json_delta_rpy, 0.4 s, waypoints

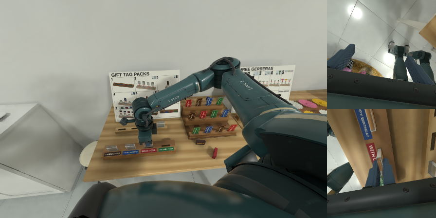R 379 -104 78, 0 0 -100, 92 -38 0, 8. L 352 378 213, 0 0 -100, 0 -100 0, 110. Base. Head -28 42. Camera 103 -39 533, 65 -35 -67, -47 -88 0

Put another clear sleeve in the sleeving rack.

{"right": {"position": {"x": -0.1, "y": -0.1, "z": -4.1}, "rotation": {"roll": 0.0, "pitch": -0.1, "yaw": -0.2}, "grip": 0.00}, "base": {"forward": -0.5, "left": -0.3, "turn_left": 0.0}, "head": {"pan": 0.6, "tilt": 0.1}}
